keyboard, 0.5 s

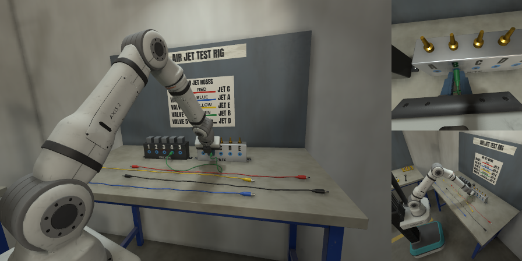R 57 318 916, 17 73 66, 97 0 -26, 13. Base. Camera 370, -1 21 98, 100 6 0

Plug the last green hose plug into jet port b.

> d2 r1 w8 x13
